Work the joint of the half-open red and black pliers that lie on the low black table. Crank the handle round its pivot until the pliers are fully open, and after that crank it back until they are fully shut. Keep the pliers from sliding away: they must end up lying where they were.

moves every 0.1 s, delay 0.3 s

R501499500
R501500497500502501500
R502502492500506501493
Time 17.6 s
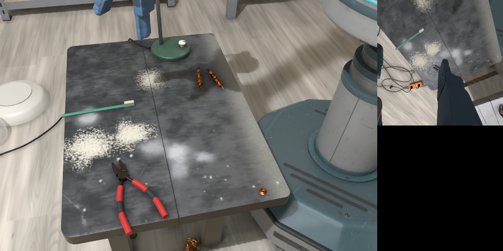C545 R479586400500600500582500443090e507430399

R503507485500512502500
R503511478500517503494
R504514473499521504500
R504516469498524505494
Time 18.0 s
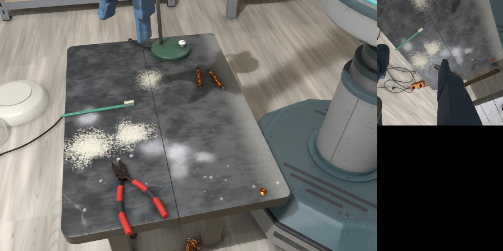C545 R479588397499600500577501436083e506431396

R504517468497526505500
R504518468497527505494
R503519468495527505500
R502521467494527505494
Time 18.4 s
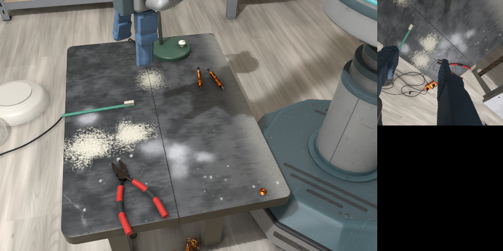C545 R481595384492600499551503414071e504437386

R502522467492527504500
R504523468491527504494
R504524470490527504500
R504525472490528503495
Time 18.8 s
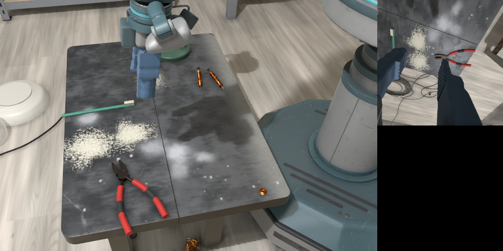C545 R482604371486599497513499401059e504446375

R504526473489528503500
R504526475488528503494
R503528477486529502500
R502529479485529501500
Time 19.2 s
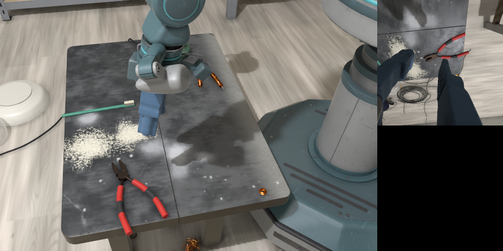C545 R483615359478597491473485405048e504458367

R503529482486527500500
R502526486487524500494
R501521491489519500500
R501514495492513500500
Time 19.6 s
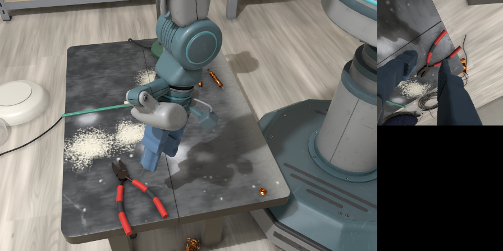C545 R483626350472595483441469425042e505469363

R501507498496507500500
R501501499498503500500
hold
hold
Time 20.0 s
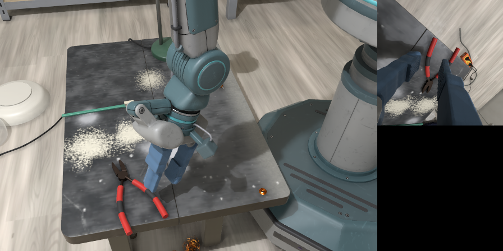C545 R484635347468592478424461447036e507481362

R500499501
hold
hold
hold
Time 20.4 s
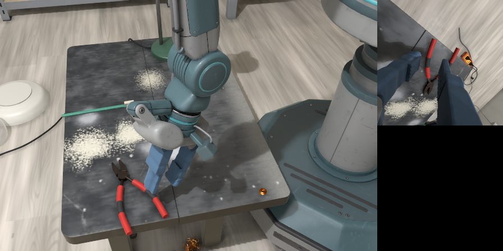C545 R484635347467592478424461448036e507481362

R501497501
hold
R500498500
hold
R500501500500500500494
R500508500
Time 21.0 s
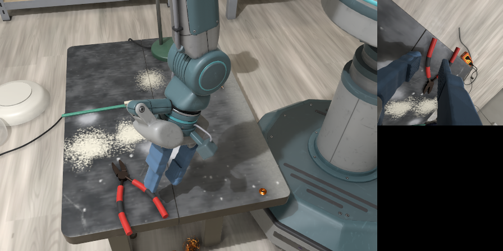C545 R484635347467592478424460448036e507480362

R498516500500500500488
R497522499
R497524500500500501484
R499521500
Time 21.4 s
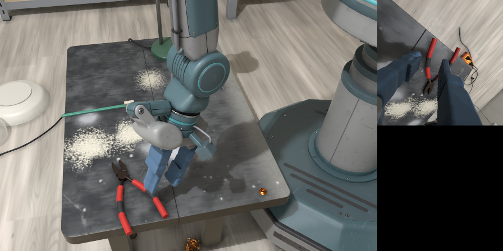C545 R483638347468592478424461448036e507484362

R500515500500500500496
R500509500
R500505501500500500496
R501503501
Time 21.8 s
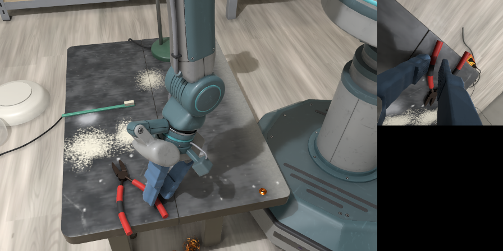C545 R482647346467592478424460448017e509494363

R501501500
hold
R501500500500500501496
hold
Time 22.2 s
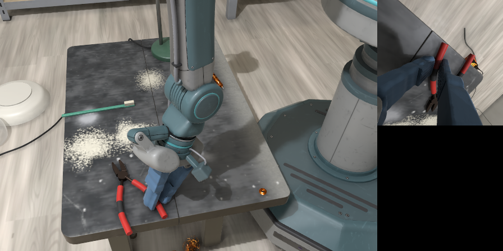C545 R482650347468592478424461448012e510496363

R501500500500499500495
hold
hold
R502500502501497498500
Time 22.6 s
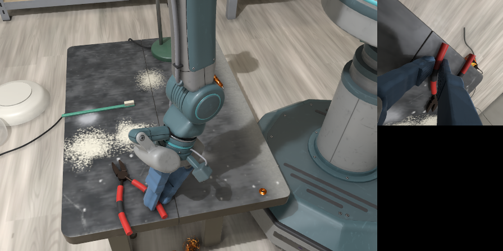C545 R482650347467592477424460448012e510496363

R504499504502494497500
R506499506502491498500
R507499507502489499500
R507499508501488499504
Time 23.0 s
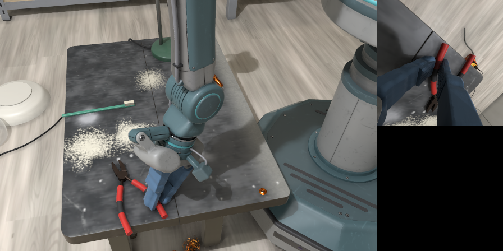C545 R483650347469592477425462446012e509495365

R506499509501488500500
R506499508501488500500
R506499508502489500500
R505499507502491499500
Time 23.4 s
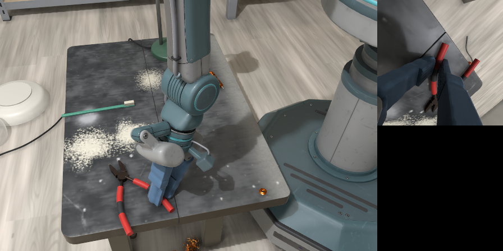C545 R485650350475593474434464434011e508495369

R503499506501493499500
R502499504501496500500
hold
hold
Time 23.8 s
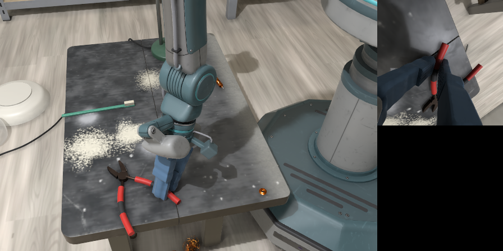C545 R487650353479594472444465425011e507495372

hold
R499499498501503500500
R498499495502507499500
R496499492502510499500
R495500491501511499500
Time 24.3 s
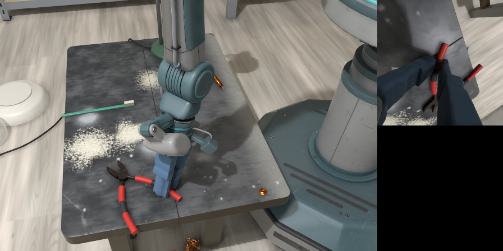C545 R488650354480594471447465423011e507495373

R494499490500513500500
R493499490500515500500
R491499490500515500500
R491499490500515500500
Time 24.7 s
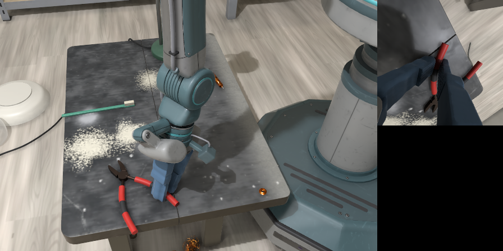C545 R486650351478595477435468431011e508494367

R491500490500515500500
R491500491501515500500
R491500492501514500500
R492500494500513501500
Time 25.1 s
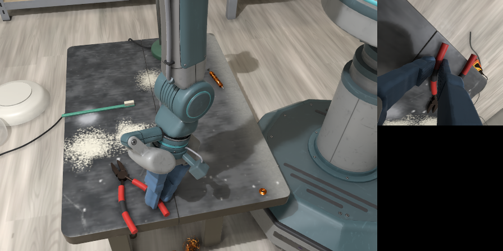C545 R483650347475595482422469445011e510494363

R493500495500511501500
R494500497500508500500
R496500498500504500500
hold
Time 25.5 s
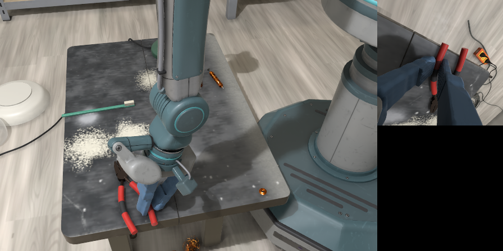C545 R479650344471595488412469465011e512495357

hold
R500500499500500500514
R499500499500500500505
R499499499
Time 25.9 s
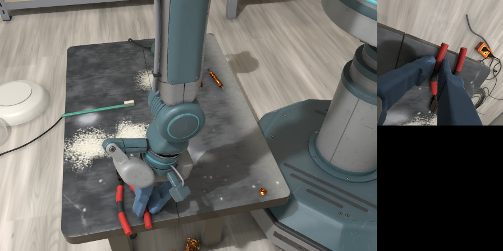C545 R477650343471595490410470470011e512495356

R499498499500500501508
R500493500
R501489500500499500508
R501484501
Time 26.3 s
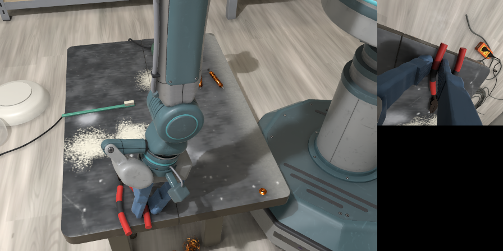C545 R477650343471595490410470470016e512495356

R500478501500500500519
R504470502
R508461503500500500535
R512453505
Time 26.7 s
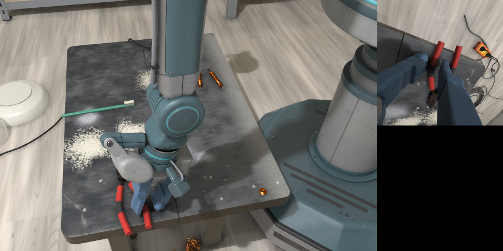C545 R477645343471595490410469469029e511491356

R515450507500500500532
R515455507
R513464507
R508480504
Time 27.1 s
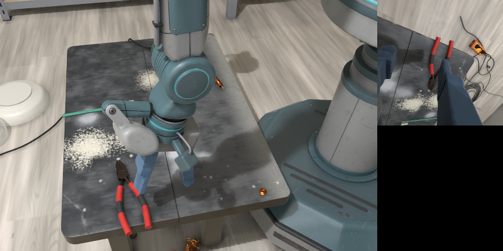C545 R482626345471595490410469470088e508470354

R504493502
hold
hold
R500498500
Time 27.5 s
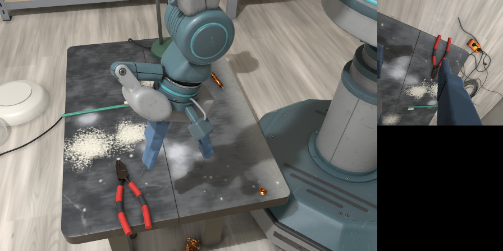C545 R485617346471595490410469470090e508460355

hold
R500498499
hold
hold
R501498500
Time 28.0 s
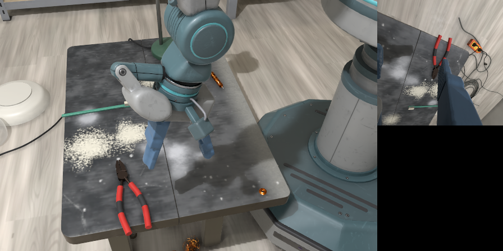C545 R485617346471595490410469470090e508460355

hold
hold
hold
hold
